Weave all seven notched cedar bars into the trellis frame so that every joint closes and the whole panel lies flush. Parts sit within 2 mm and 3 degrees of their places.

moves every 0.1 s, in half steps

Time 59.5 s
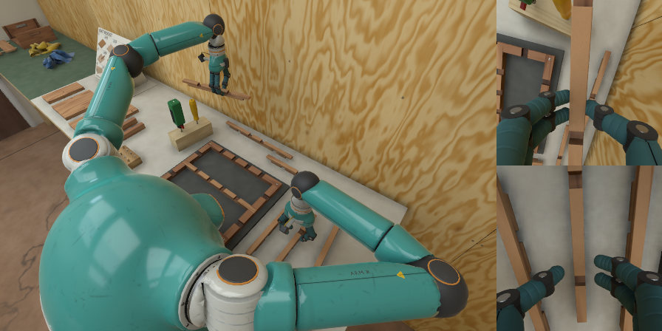C547 R531682348500600500424500565034t500474645i512525647m488525647e572615286 L470631478500600504547497588012t500513645i512484646m488484646e406582437

L479448457501462502500
L482462453500462500500
L481476451500462500500
L479486452500462500500
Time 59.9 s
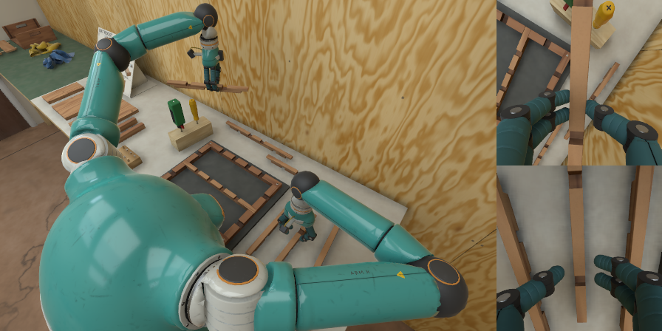C547 R531682348500600500424500565034t500474645i512525647m488525647e572615286 L465622468499600505520495598012t500513645i512484646m488484646e399577435

L478498453498462501500
L476506456498462501500
L476516456498462501500
L478524455500462500500e465494492
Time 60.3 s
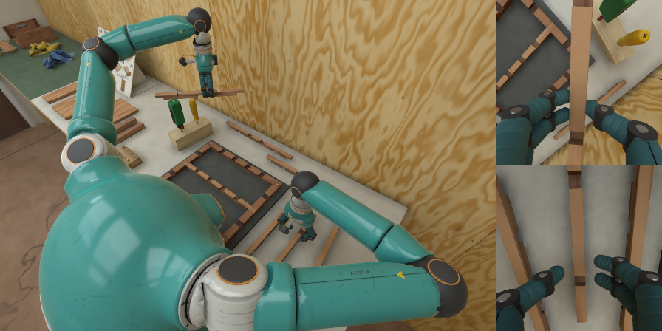C547 R531682348500600500424500565034t500474645i512525647m488525647e572615286 L460623458498600504492496600012t500513645i512484646m488484646e391577434

L480532454500462500500
L480538454498462501500
L480552454498462501500
L480562454499462498500
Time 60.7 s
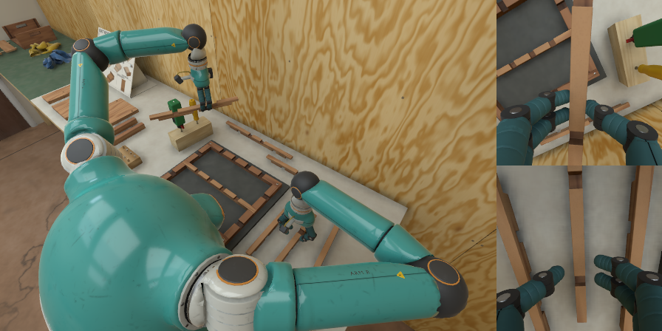C547 R531682348500600500424500565034t500474645i512525647m488525647e572615286 L456632448496600503465496593012t500513645i512484646m488484646e385577433

L478574453499462498500
L477584451498462501500
L478594455498464501500
L482600458500468500500
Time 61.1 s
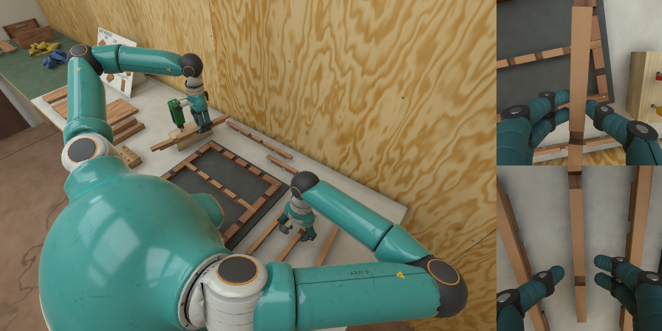C547 R531682348500600500424500565034t500474645i512525647m488525647e572615286 L451650438496600502440496580012t500513645i512484646m488484646e380582433

L484604465500472500500e499524509
L487602473500478500500e506524510
L492602484499482498500e516534513
L494598490499488498500e520534514
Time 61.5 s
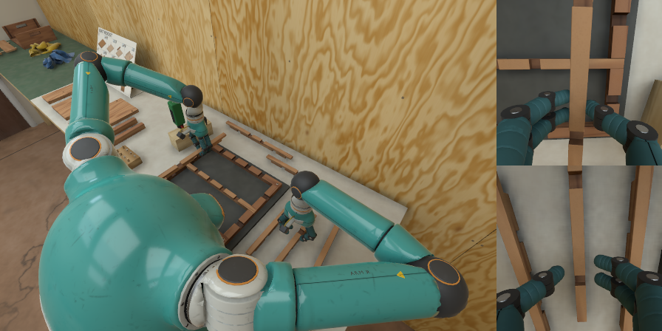C547 R531682348500600500424500565034t500474645i512525647m488525647e572615286 L449672432496600502427496568012t500513645i512484646m488484646e381587436

L496582495500494500500
L499554498500496500500
L500526500
hold
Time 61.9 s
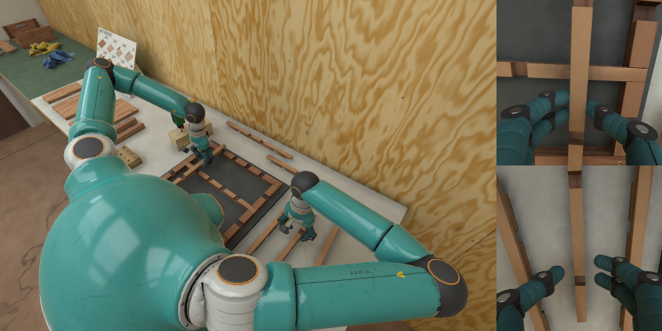C547 R531682348500600500424500565034t500474645i512525647m488525647e572615286 L448685431495600501425496566012t500513645i512484646m488484646e385593438

Lt500477488i500522489m500522490
hold
L500500500
L499504503500502500500
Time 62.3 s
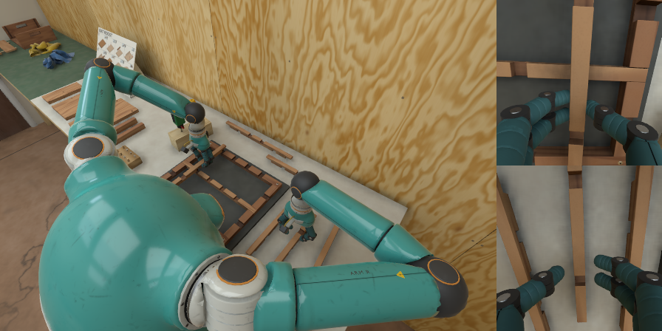C547 R531682348500600500424500565034t500474645i512525647m488525647e572615286 L448685431496600501425496566012t500513645i512485646m488485646e384593438

L497510503
L497512503
L498510501
L496506495
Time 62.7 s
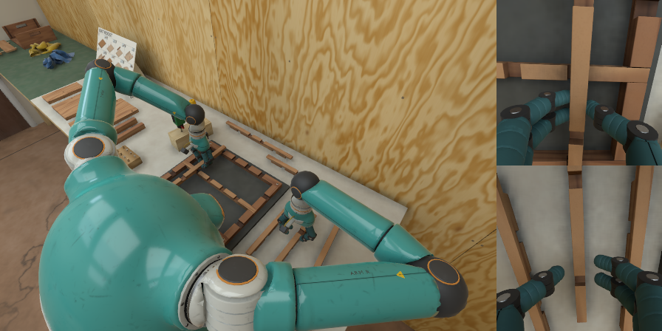C547 R531682348500600500424500565034t500474645i512525647m488525647e572615286 L448687432496600501425496566012t500513645i512485646m488485646e384594438

L493506492
L495510498
L498514501501500502500
L498514501
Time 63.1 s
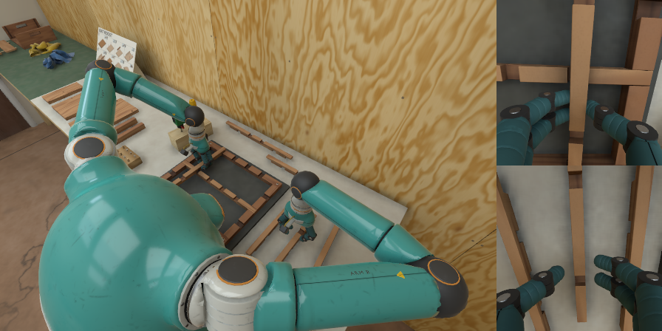C547 R531682348500600500424500565034t500474645i512525647m488525647e572615286 L447688431495600502425495566012t500513645i512485646m488485646e385594438

L499510498
L502504495
L506504493
L506504498494500496500
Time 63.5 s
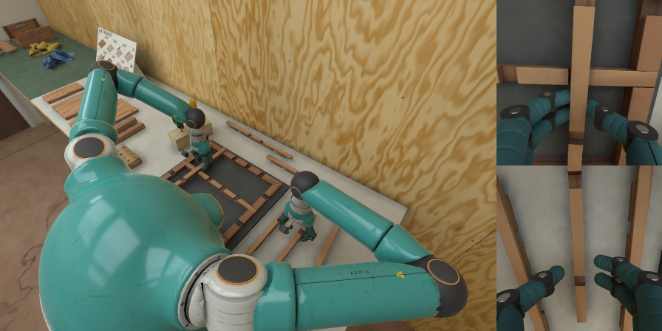C547 R531682348500600500424500565034t500474645i512525647m488525647e572615286 L448690431495600502425495566012t500514645i512485646m488485646e386595439

L502504506492500490500
L497508508492500490500
L493510505495500491500
L494510502
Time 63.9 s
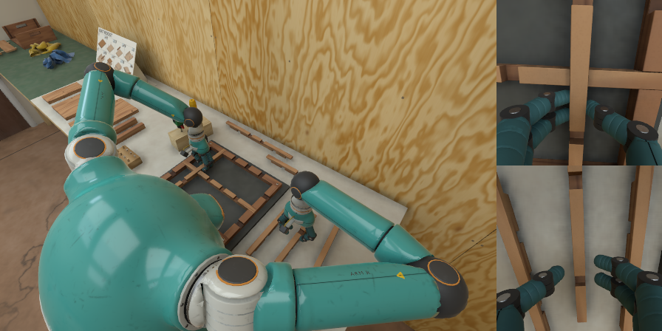C547 R531682348500600500424500565034t500474645i512525647m488525647e572615286 L448691431502600496425504566012t500513645i512484646m488485646e382596438

hold
hold
hold
L499506503
L501506502
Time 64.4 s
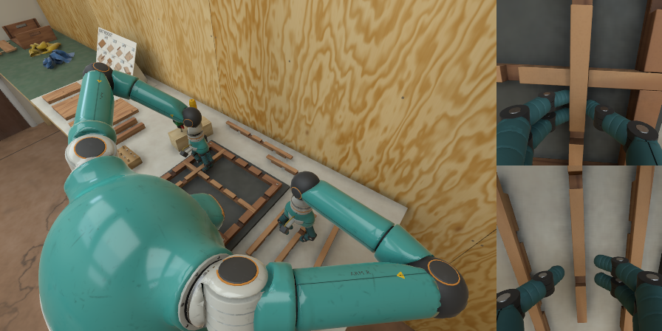C547 R531682348500600500424500565034t500474645i512525647m488525647e572615286 L448691431502600496425504566012t500513645i512484646m488485646e382596438

L503504503
L504500505
L503504503500500500500
L502506499
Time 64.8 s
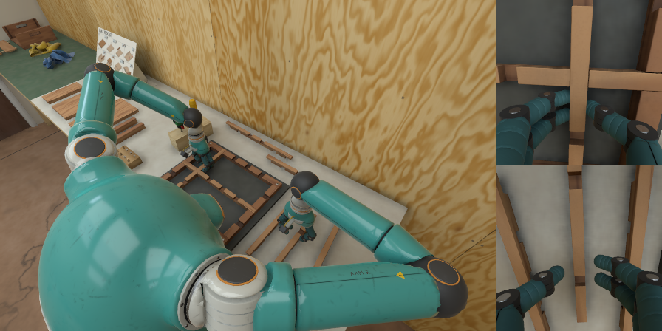C547 R531682348500600500424500565034t500474645i512525647m488525647e572615286 L448692431502600496425504566012t500513645i512485646m488485646e382596438

L502506499
hold
hold
R500514500 Lt500488495i500511496m500511496
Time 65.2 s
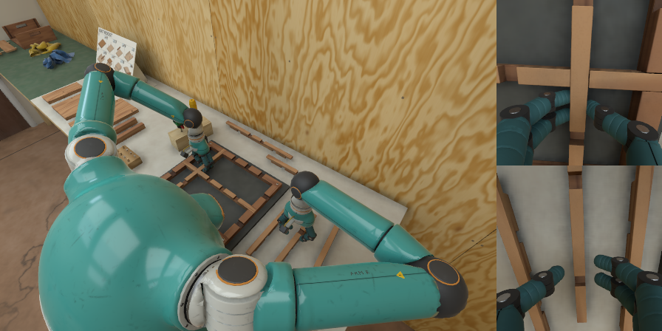C547 R531683348500600500424500565034t500474645i512525647m488525647e572615286 L448692431502600496425504566012t500514645i512485646m488485646e382596438

R499528503 L501504502t500499500i500500501m500501500
R501540502 Lt500501500i500499500m500499500
R501544502t500504500i500495500m500496500 L503500503t500502500i500497500m500497500
R501538502m500495500 L503484503t500503500i500497500m500497500
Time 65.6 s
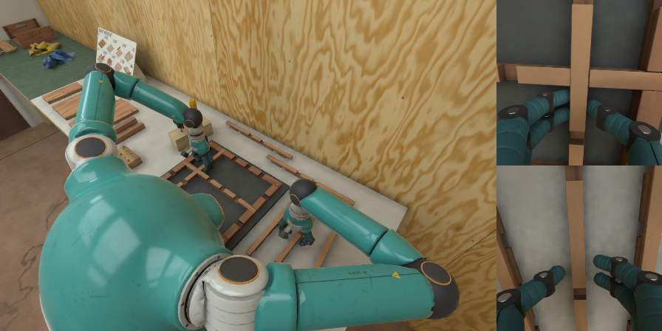C547 R531691348500600499424500565030t500476645i512523647m488523647e572620287 L448692431502600496425504566017t500517645i512482646m488482646e382597438

R501526502t500504500i500495500m500495500 L504466505500502500500t500499500i500501500m500501500
R502512499t500504500i500495500m500495500 L515458511501514502500t500501500i500500499m500499500
Rt500504500i500495500m500495500 L529460521503526503500t500503500i500499500
Rt500504500i500495500m500495500 L541470529503534503500t500504500m500498500e539486506
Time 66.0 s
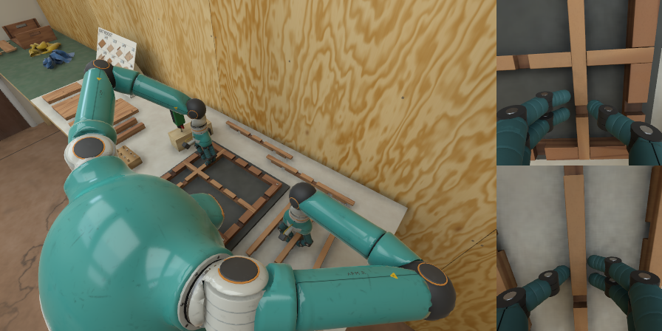C547 R531693348500600500424500565019t500481645i512517647m488517647e571622287 L453683434500600497434502575020t500519645i512482646m488482646e384594438

Rt500504500i500494500m500495500 L543480533503536503500
Rt500504500i500494500m500495500 L544486537505538502500
R500498500t500499500i500499500m500495500 L545486538505540502500t500501500
R500496500t500509496i500492496m500493497 L545488538505540502500
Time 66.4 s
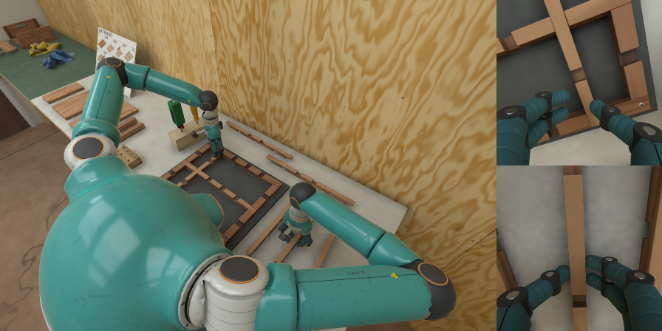C547 R531693348500600500424500565015t500481646i512514647m488514647e571622287 L462680442498600501459499591023t500521645i512481646m488480646e393593440

R500490500t500520491i500485493m500486494 L547492538504538500500
R500476500t500528485i500480490m500481490 L546494536506538500500
R499464498t500527486 L545496534506538500500
R501454497i500480491m500481491 L545494534506538500500
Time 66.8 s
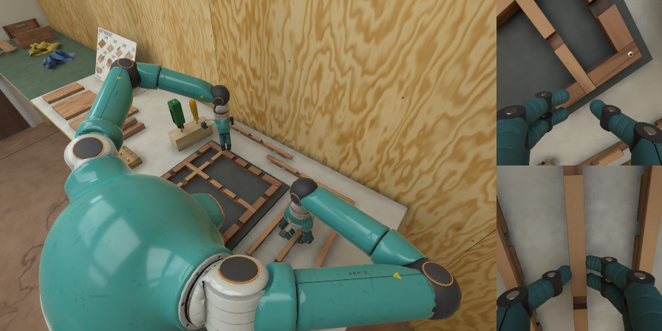C547 R531687348500600500424500565012t500484644i512513646m488513646e572619286 L472679450498600505486495599023t500521645i512481646m488480646e402595440

R502452499t500525487 L545494534506538500500
R502468499500502500500 L546494536506538500500
L546498536506538500500e542504497
L547502538506538498500
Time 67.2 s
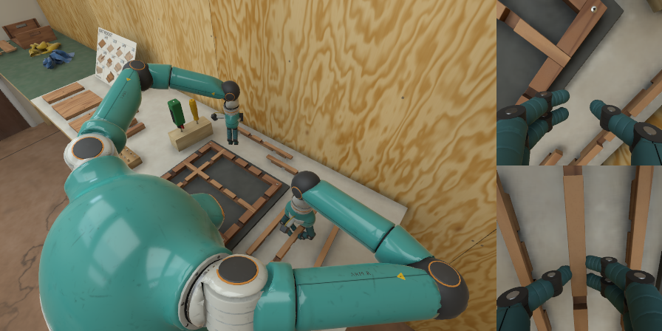C547 R531682348500600500425500566012t500484644i512513646m488513646e572615286 L482678458500600509514491599023t500521645i512481646m488480646e410596440

L547504540506538498500
L547506538506538498500
L548502535505538496500
L546504536505538496500
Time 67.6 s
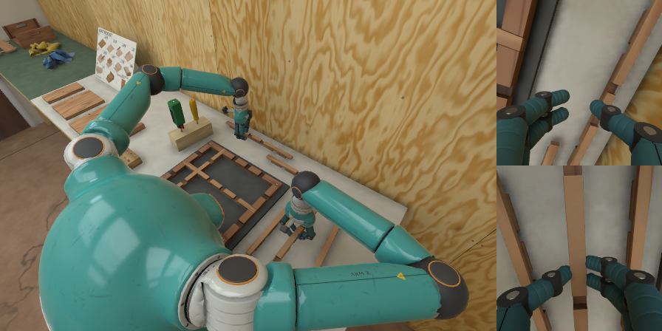C547 R531682348500600500425500566012t500484644i512513646m488513646e572615286 L492678466505599511541488591023t500521645i512481646m488480646e419600439

L543508535506538498500
L543510533505538496500
L540514532505536496500
L529520525505526496500
